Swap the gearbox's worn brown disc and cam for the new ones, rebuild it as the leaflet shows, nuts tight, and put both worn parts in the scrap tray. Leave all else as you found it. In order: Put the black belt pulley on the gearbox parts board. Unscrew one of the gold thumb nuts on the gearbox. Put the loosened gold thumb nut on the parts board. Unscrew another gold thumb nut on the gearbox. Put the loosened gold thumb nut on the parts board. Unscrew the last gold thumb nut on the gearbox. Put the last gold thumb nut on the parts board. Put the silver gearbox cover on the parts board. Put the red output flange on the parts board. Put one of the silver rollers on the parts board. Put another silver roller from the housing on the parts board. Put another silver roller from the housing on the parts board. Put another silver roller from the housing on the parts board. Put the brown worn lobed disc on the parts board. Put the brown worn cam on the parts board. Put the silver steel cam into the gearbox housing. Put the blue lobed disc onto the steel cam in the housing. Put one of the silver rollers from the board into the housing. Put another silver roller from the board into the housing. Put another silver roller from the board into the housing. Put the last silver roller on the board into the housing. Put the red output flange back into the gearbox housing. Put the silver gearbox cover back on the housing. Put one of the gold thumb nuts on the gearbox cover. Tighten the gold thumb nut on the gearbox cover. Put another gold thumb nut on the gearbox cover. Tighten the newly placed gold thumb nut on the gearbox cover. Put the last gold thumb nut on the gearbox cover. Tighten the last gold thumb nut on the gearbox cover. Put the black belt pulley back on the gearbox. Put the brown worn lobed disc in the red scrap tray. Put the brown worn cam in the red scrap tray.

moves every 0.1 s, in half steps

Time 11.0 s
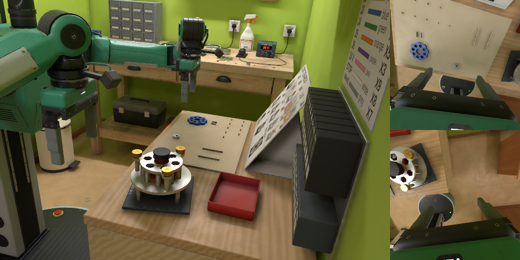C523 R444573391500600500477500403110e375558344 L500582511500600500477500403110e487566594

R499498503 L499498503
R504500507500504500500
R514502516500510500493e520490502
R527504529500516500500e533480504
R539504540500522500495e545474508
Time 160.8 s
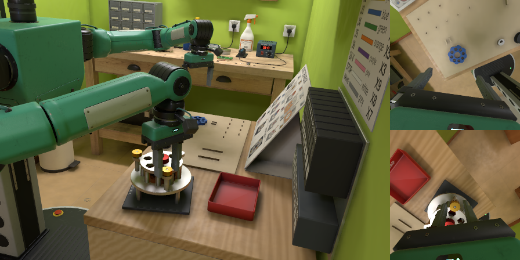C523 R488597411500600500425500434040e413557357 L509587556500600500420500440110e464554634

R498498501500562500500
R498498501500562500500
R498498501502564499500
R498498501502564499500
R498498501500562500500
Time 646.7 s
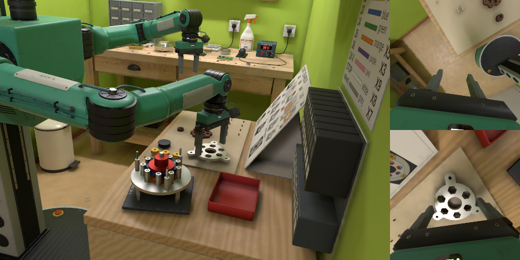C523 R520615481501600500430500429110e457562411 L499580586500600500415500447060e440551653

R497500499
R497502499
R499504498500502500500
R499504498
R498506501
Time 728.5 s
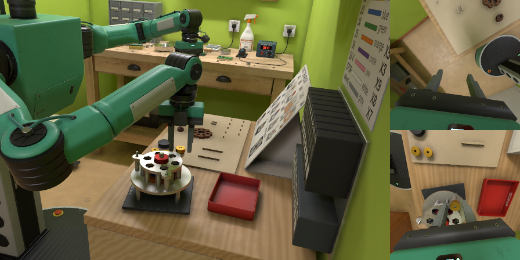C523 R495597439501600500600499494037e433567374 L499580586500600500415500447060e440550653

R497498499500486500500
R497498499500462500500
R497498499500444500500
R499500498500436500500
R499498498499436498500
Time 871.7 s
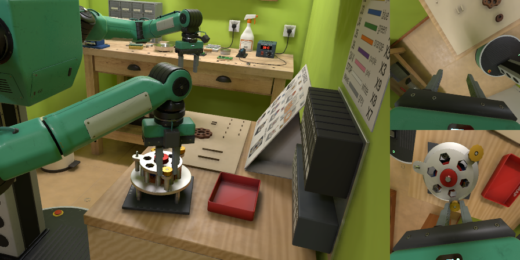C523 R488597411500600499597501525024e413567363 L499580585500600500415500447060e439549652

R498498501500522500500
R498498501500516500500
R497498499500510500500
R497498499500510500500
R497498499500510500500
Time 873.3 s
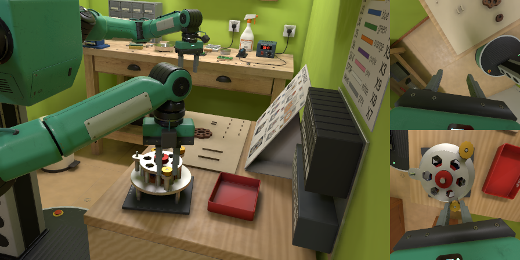C523 R488597411500600499600501509035e413568363 L499580586500600500415500447060e439549652

hold
hold
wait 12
R497482499e503482495
R497466499502496499500e504460488
R497454499501482497500e505442484
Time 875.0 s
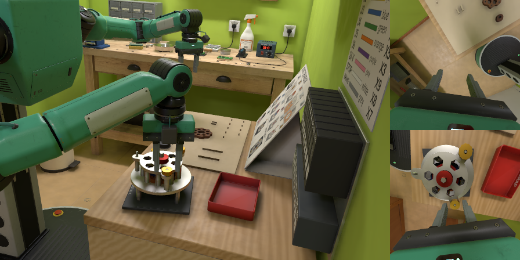C523 R488594411499600499599501511037e413563362 L499580585500600500415500447060e439549652

R498452501502466499500e505434484
R498456501502454499500e506440487
R497464505502446499500e506448492
R494474513500442500500e507458496
R494480519500440500500
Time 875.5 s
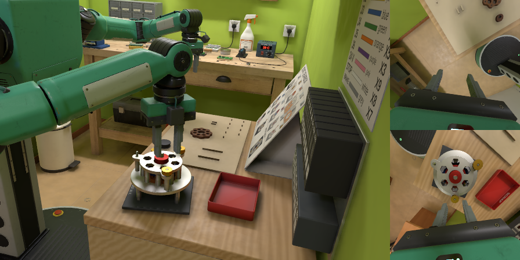C523 R488585412500600500589500546037e414549359 L499580586500600500415500447060e439549652

R492490528500440500500
R491494535500440500500
R490498539500442500500
R490500539500442500500
R489500537500442500500
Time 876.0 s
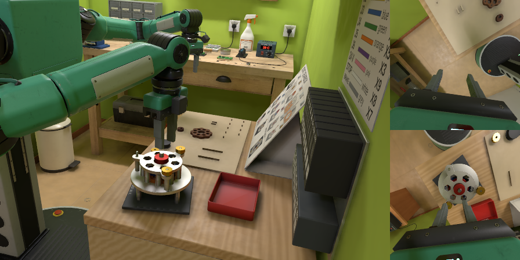C523 R486583422500600500547500588037e418548361 L499580586500600500415500447060e439550652

R489498537502442499500
R490498539502440499500
R490498539500440500500
R489498537500442500500
R489498537500442500500
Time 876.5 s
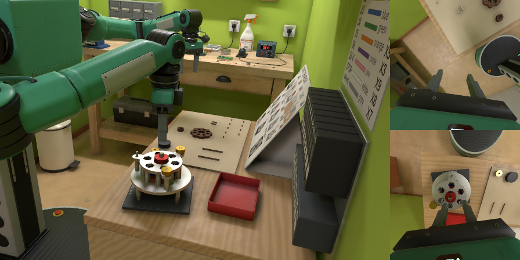C523 R484583432500600500495500600037e423548365 L499580586500600500415500447060e439550652

R487498538500442500500
R488500540500442500500
R490500539502442499500e519478513
R490500539502440499500e518466511
R489498535500440500500
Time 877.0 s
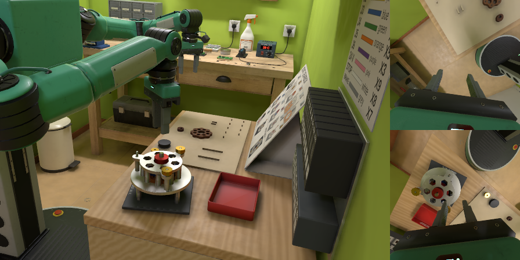C523 R481583442500600500444500583037e428544368 L499580586500600500415500447060e439550652

R488502534500442500500
R489504531502442499500
R491506530502442499500
R491506530500442500500
R489506531500440500500
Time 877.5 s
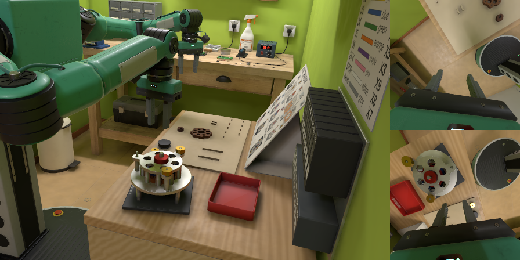C523 R479585451500600500409500542037e432545372 L499580586500600500415500447060e439550652

R489506531500440500500
R489506531500442500500
R489504531500442500500
R489504531500442500500
R489506531502442499500
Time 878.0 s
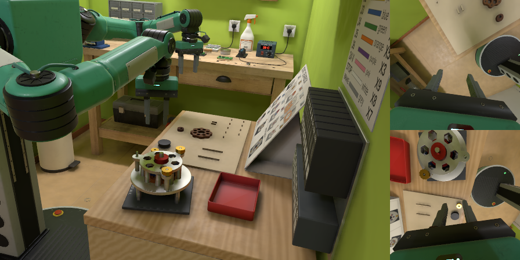C523 R477586460500600500401500489037e437545377 L499580586500600500415500447060e439550652

R489506529502442499500
R489506529500440500500e517496520
R489506531500440500500
R489506531500442500500
R489508529500442500500
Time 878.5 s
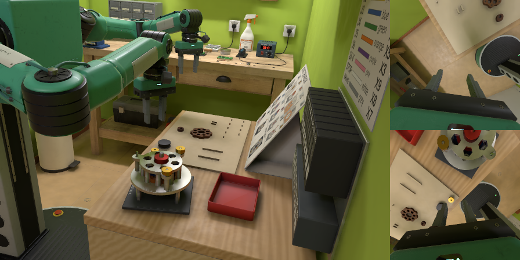C523 R475588468500600500421500439037e441545382 L499580586500600500415500447060e439550652

R491512528500440500500
R494520527502440499500
R499536528502442499500
R501552527500444500500
R501564521499456498500
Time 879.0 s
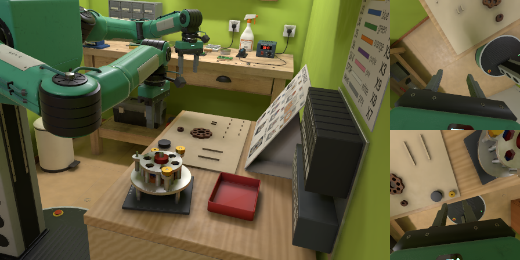C523 R474597476500600500464500407037e445549388 L499580586500600500415500447060e439550652

R501568515499470498500
R498564507500486500500
R498556501
R497540499502500499500
R497526499
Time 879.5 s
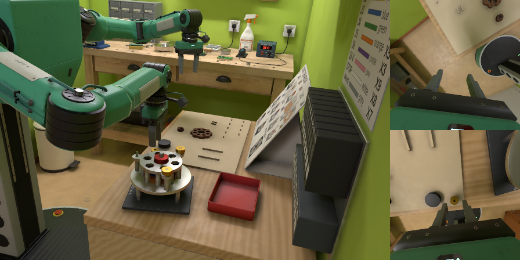C523 R475612478500600500477500403037e444557390 L499580586500600500415500447060e439550652

R497512499
hold
hold
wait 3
R499498496
hold
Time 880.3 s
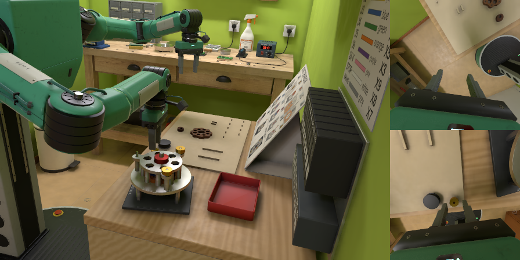C523 R475614478500600500477500403037e444558390 L499580586500600500415500447060e439550652

hold
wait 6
R498504501
R499510503
R497512503
R496512501
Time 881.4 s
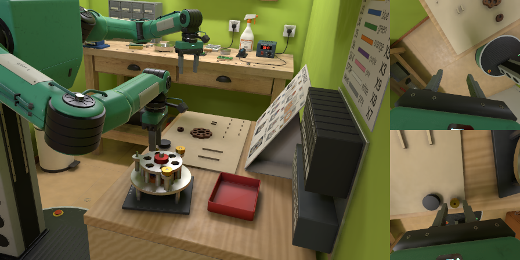C523 R475616479500600500477500403037e444559390 L499580586500600500415500447060e439550652

R498512501
R498512501
R498512501
R499512498
hold
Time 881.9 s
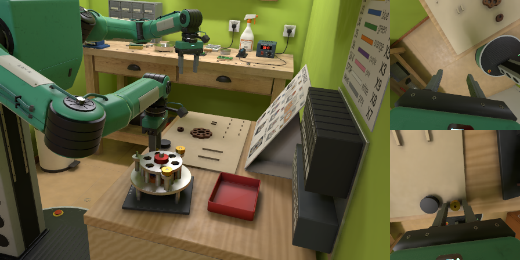C523 R475620479500600500477500403037e444561391 L499580586500600500415500447060e439550652

hold
hold
R497498499500500500496
hold
R497500499500500500496
hold
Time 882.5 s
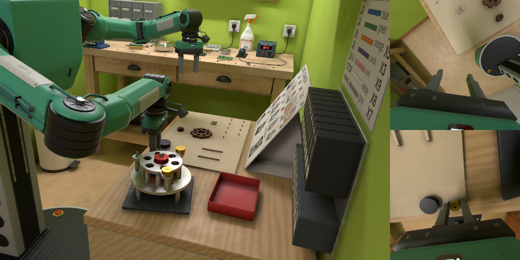C523 R475620479500600500477500403029e444561391 L499580586500600500415500447060e439550652

R497498499499500498496
hold
R497498499500500500496
hold
R498498501500500500496
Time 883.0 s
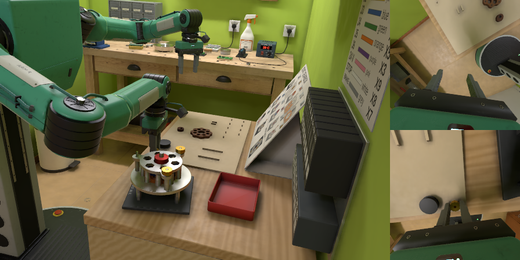C523 R475620479500600500477500403024e444561391 L499580586500600500415500447060e439550652

hold
hold
hold
R497482499
R497462497
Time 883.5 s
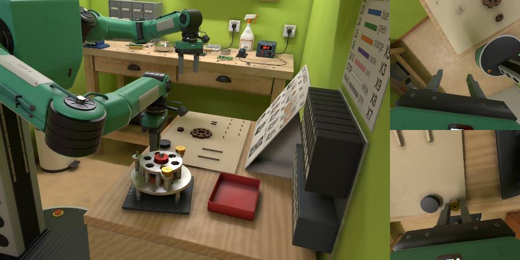C523 R475619479500600500477500403024e444560391 L499580586500600500415500447060e439550652

R498440494500502500500
R497426491500504500500
R497418484500510500500
R495418479500514500500
R494420475500516500500
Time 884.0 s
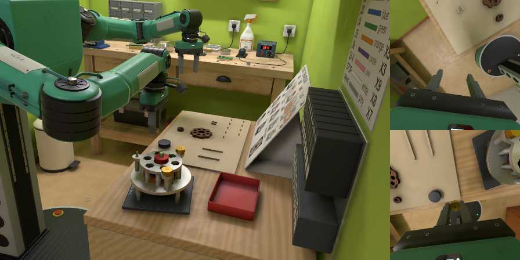C523 R474600476500600500470500404024e444551388 L499580586500600500415500447060e439550652

R495424472500516500500
R492434458501518502500
R490448444501518502500
R487470429500516500500
R487486422500516500500
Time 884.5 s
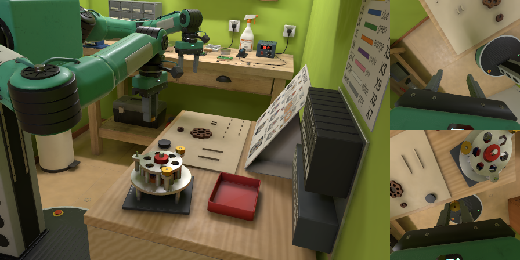C523 R472585462500600500455500411024e438543378 L499580586500600500415500447060e439550652

R485492418500516500500
R485492418500516500500
R485494418500514500500
R485496418498514501500
R485496418498516501500
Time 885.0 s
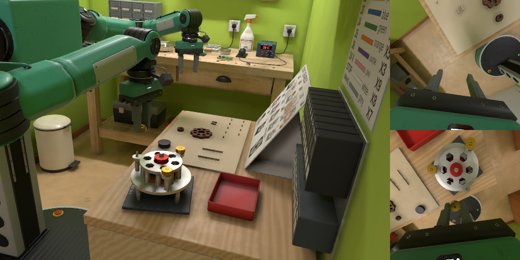C523 R469584440500600500443500418024e422543363 L499580586500600500415500447060e439550652

R487502422500516500500e437494458
R490522446500510500500
R494540477
R498540494
R498528501
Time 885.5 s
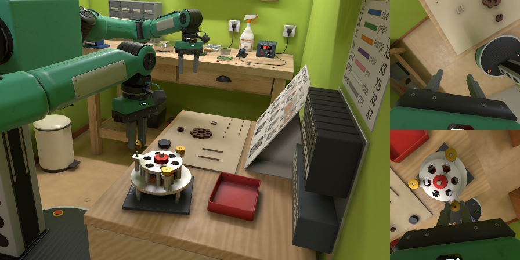C523 R468591431500600500438500422024e412544357 L499580586500600500415500447060e439550652

R498514501
hold
hold
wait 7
R498500501
R498502501
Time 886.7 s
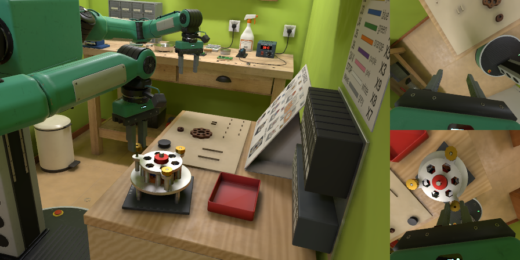C523 R468593431500600500438500422024e412545357 L499580586500600500415500447060e439550652

R498504501
R498502501
hold
R497500499
R497502499
R497502499
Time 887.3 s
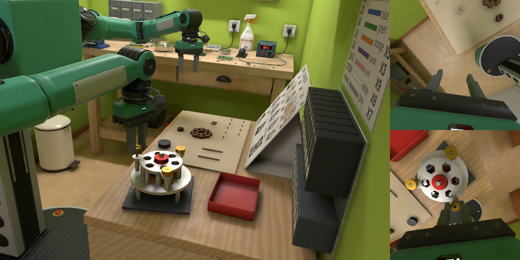C523 R468594431500600500438500422024e412546357 L499580586500600500415500447060e439550652

R497502499
R497502499
R498502501
R498502501
hold
